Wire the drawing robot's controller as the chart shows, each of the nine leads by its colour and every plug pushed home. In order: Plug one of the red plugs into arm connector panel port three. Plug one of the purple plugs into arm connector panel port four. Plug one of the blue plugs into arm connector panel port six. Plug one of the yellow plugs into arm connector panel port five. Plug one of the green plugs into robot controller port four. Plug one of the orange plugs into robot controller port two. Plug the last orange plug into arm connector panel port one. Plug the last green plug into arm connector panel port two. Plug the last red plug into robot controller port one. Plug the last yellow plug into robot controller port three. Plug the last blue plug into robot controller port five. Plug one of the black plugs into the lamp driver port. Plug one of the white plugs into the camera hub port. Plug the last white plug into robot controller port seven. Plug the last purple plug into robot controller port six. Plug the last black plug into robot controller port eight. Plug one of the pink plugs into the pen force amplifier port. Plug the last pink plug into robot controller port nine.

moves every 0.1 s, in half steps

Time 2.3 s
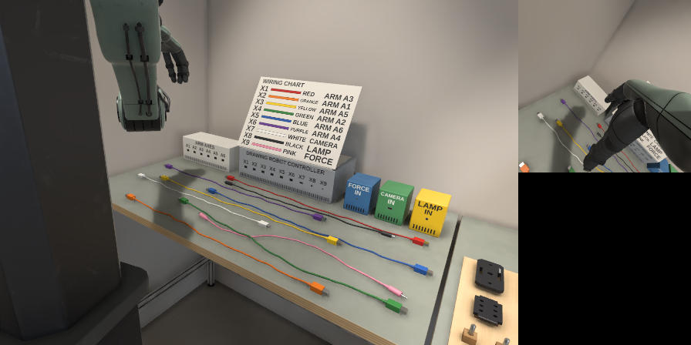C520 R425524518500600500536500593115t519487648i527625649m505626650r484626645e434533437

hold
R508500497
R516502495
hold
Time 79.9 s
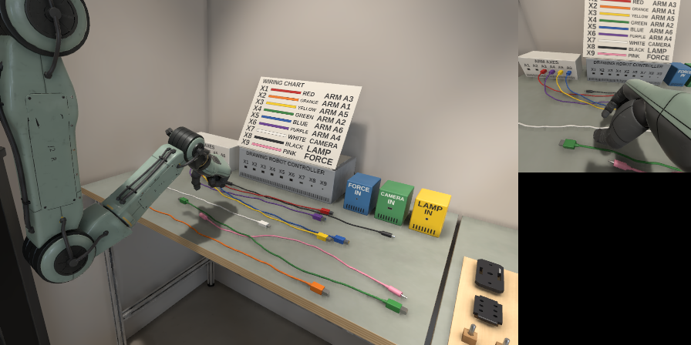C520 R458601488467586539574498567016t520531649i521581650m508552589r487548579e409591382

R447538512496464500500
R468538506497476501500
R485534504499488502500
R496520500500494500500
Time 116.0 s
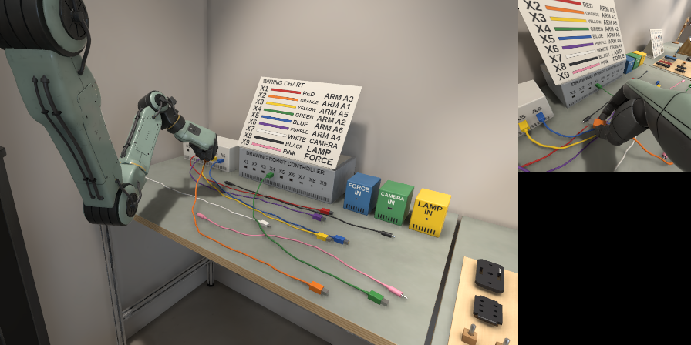C520 R461588522509587548598500481003t520539649i523569650m508554575r486552568e417586421

R602518537499550497500
R591530536499546497500
R580542537499540497500
R571546537501536498500
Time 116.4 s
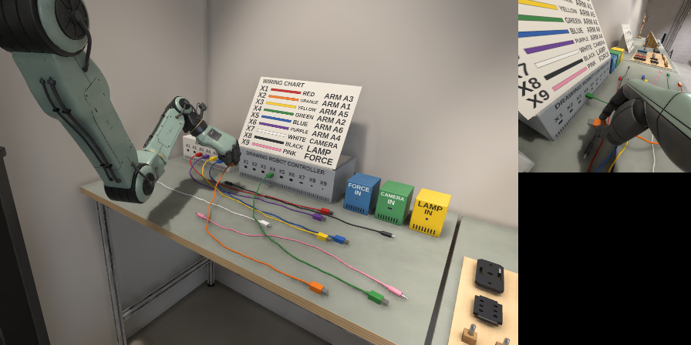C520 R481596530525587542587499450003t520539649i523569650m508554575r486552568e423579437

R558548540501528498500
R551546541500522500500t504518494
R540536537500514500500
R529526532
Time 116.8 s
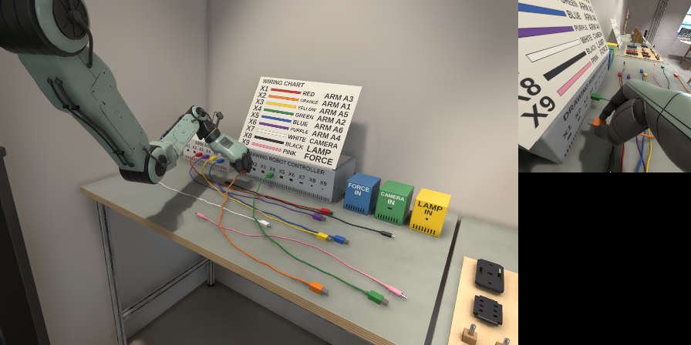C520 R491605538531587538579499438003t521539649i523569650m508554575r486552568e428570449

R516514517
R504504504500500500500
Rt503516495i501484494
Rt502511497i500489497
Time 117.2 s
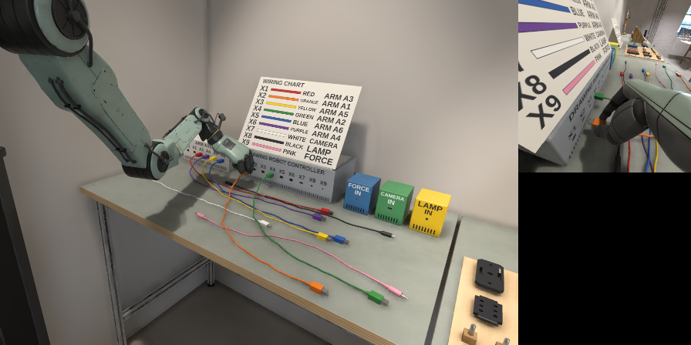C520 R493606540531587538578499438003t522539649i522569650m508554575r486552568e429569451

Rt502508498i500491498
hold
hold
hold
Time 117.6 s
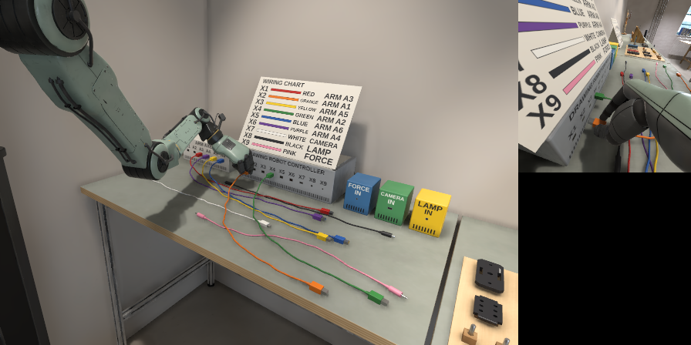C520 R493606540531587538579499438004t523539649i521570651m508554575r486552568e429569451

R505498503499498502500
R508498506496496503500
R510498507496494504500
R510500507496494504500t500508498i501491497m500500501
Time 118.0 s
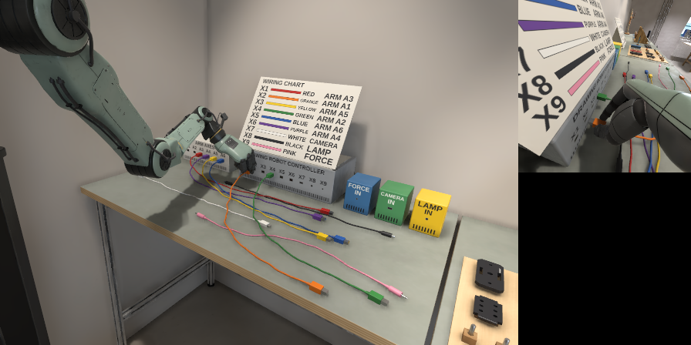C520 R494606541527589537581500441004t523539649i521570651m508554575r486552568e430567452

R507498508496496503500
R505498507
R504500504t500508498r500499500
R504500504
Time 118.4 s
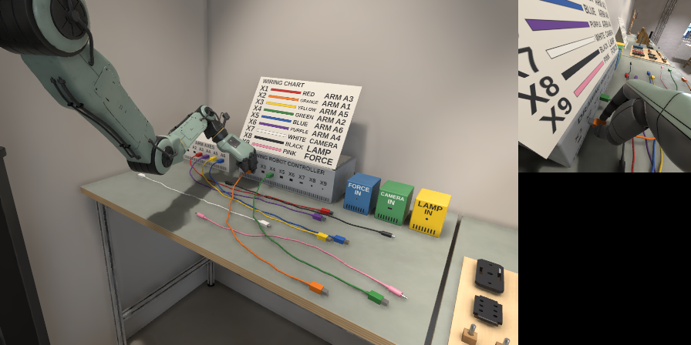C520 R495606542526590536581499442004t522539649i521570651m508554576r486552568e431566454

R504500504500502500500
R503500504
R501498503500502500500
R501500503
